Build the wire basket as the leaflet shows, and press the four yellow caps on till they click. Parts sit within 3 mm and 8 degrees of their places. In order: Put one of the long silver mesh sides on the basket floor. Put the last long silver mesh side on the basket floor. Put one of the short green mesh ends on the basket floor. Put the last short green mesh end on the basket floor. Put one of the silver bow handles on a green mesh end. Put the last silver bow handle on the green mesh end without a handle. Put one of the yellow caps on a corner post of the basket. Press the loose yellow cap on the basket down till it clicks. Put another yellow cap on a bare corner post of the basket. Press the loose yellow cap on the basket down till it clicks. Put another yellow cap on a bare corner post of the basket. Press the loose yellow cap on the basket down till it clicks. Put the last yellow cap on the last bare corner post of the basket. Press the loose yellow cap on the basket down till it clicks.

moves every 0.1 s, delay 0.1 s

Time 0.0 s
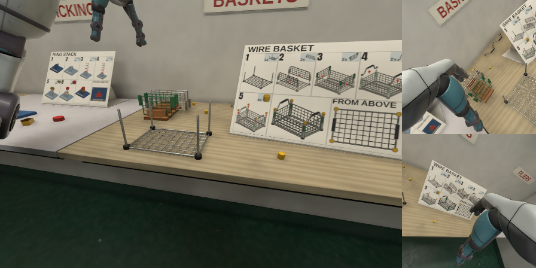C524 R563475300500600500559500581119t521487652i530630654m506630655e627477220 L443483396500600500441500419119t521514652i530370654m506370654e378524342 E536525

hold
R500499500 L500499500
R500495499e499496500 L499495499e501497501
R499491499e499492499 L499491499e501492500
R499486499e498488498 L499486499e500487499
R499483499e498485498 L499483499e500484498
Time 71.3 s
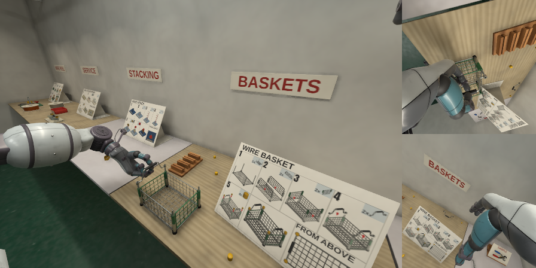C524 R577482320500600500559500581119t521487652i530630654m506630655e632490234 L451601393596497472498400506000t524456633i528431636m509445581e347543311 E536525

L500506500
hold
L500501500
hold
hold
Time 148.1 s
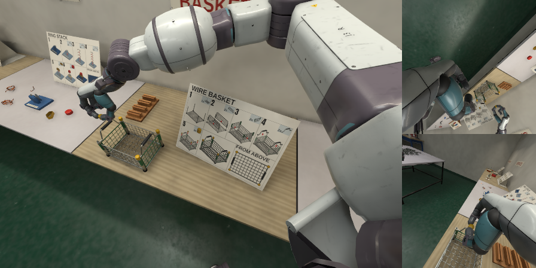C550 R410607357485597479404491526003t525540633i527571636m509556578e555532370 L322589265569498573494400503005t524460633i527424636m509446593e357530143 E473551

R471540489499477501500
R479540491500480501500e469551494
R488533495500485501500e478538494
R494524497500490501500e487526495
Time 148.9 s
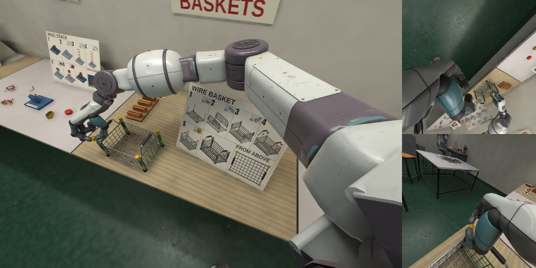C550 R397629351494596473402489483003t525540633i527571636m509556578e535560367 L322589265569498573494400503005t524460633i527424636m509446593e357530143 E473551

Ri501495498
R500504501501500500500t500505498i501495497
R501509502501500499500t500506498i501494497
R501511502
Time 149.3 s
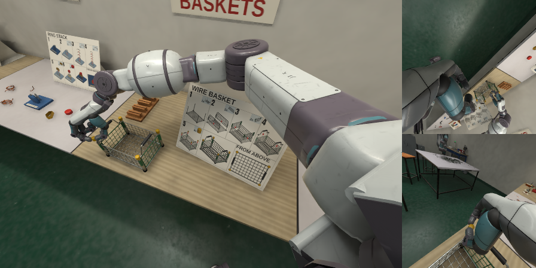C550 R397630351494596474402490483003t525540633i527571636m509556578e535560367 L322589265569498573494400503005t524460633i527424636m509446593e358530143 E473551

R500510501t500505498i501495498
R499507500t500502499i500498499
R500503500t501500500i500501500
Rt501499500
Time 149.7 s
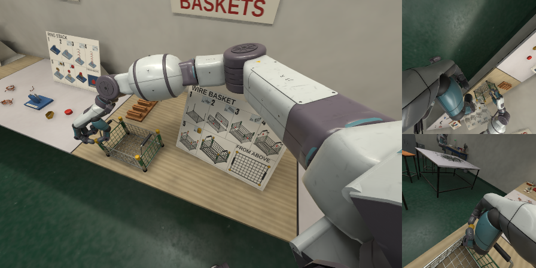C550 R397634351495596474402491483003t524540633i527571636m509556578e534562366 L322589265569498573494400503005t524460633i527424636m509446593e358530142 E473551

Rt501499500i500501500
Rt500498500
Rt500497500i500503500
Rt500496500i500504499
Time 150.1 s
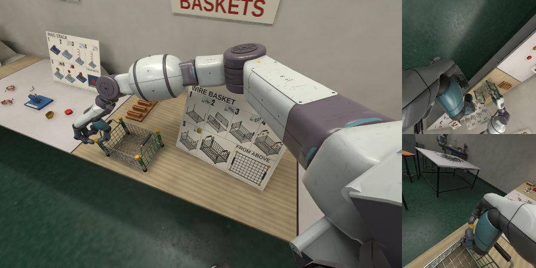C550 R397634351495596474402490483005t525539633i527572636m509556578e535562366 L322589265569498573494400503005t524460633i527424636m509446593e357530143 E473551

Rt500498500i499505499m500499504
Rt499500500m500499507
Rt500502500m500500507
R500495500t500502500m500500508
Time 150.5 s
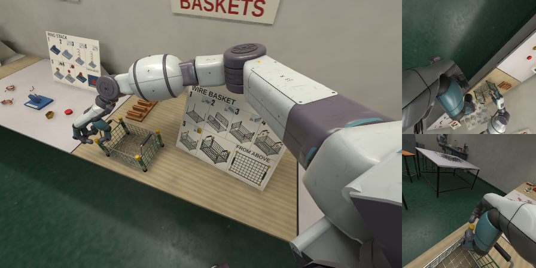C550 R397634351495596474402491483010t525536633i526577635m509555582e535562366 L322589265569498573494400503005t524460633i527424636m509446593e357530143 E473551

R500490500m500500507
R500487500m500499506
R500490500i500499500
R500494500t500504500i501496500
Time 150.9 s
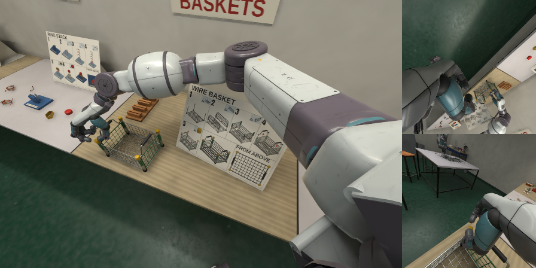C550 R397631351495596474402490483008t524538633i526578635m509555591e535560367 L322589265569498573494400503005t524460633i527424636m509446593e358530143 E473551

hold
Rt500504500i501496500
R500501500t500503500i500496500
R500502500t500503500i500496500e498497500
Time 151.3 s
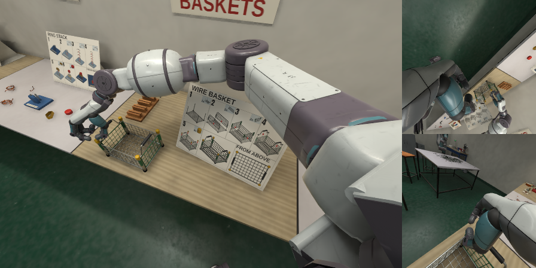C550 R397629351495596474402490483002t524541633i527574635m509554593e535560367 L322589265569498573494400503005t524460633i527424636m509446593e357530143 E473551

R500504500t500503500i500496500
R500505500t500503500i501496500
R500507500t500504500i501496500
R499506500i500496500
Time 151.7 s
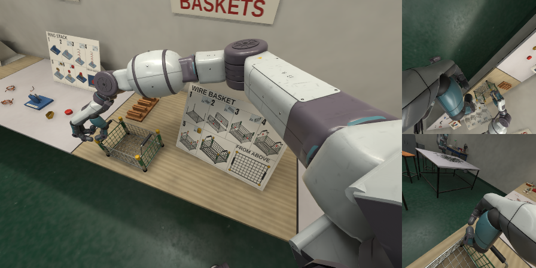C550 R397631352495596474402491483000t524545633i527569635m509554593e535560367 L322589265569498573494400503005t524460633i527424636m509446593e357530143 E473551

R500506500t499503501
Rt499502501
Rt499502501
Rt499502501
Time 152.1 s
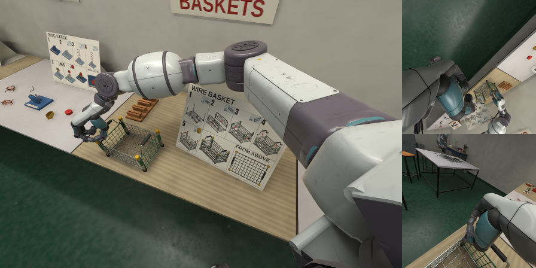C550 R397631352495596474402490483000t525549632i528566635m509554593e534560367 L322589265569498573494400503005t524460633i527424636m509446593e357530143 E473551

R499505500
R499504500t500499501
R499497500t500501499i501497498m500500498
R500488499t500503498i501495497m500499496
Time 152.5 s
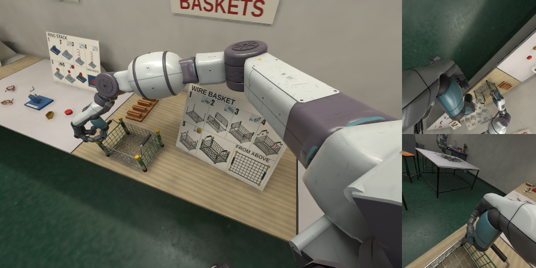C550 R397632352495596474402490483000t525549632i528566635m509554593e535560367 L322589265569498573494400503005t524460633i527424636m509446593e357530143 E473551

R500476499
R501468500m500500497e502479503
R501462500t500498501i500502500m500500499
R500458500t500487502i498515501m500501502
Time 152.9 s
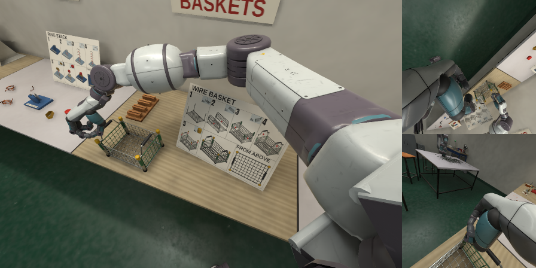C550 R397623351495596474402490483000t524549632i528565635m509553589e536555367 L322589265569498573494400503005t524460633i527424636m509446593e358530142 E473551

R500460499t500479502i498520500
R500465500t500481502i497522500m500501504e501479502
R500474501t500487501i498513500
R500482501t500494499
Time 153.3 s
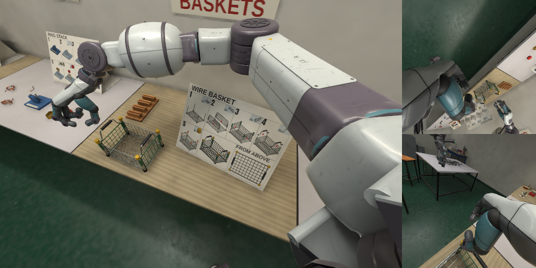C550 R397607351495596474402490483018t524531634i526585635m509554591e537546368 L322589265569498573494400503005t524460633i527424636m509446593e357530143 E473551

R500490500
hold
hold
hold
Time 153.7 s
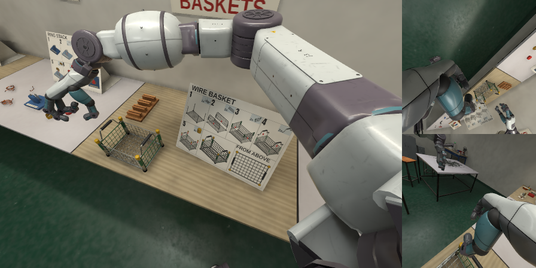C550 R397601351495596474402491483027t524525633i525591635m509555593e537543369 L322589265569498573494400503005t524460633i527424636m509446593e357530143 E473551

hold
hold
hold
hold
